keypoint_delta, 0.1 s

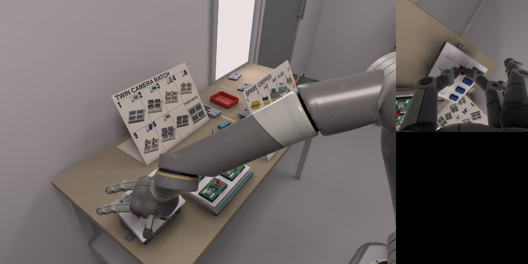R -156 616 474, -43 85 31, -89 -46 4, 9, tips 0 -17 176, 30 101 174, 0 15 178, -30 101 174. Base. Camera 739, 0 59 81, 100 0 0

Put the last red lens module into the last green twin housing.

R536481523499500496514509495t500508497i500497501m500488495r500497501 B500500500
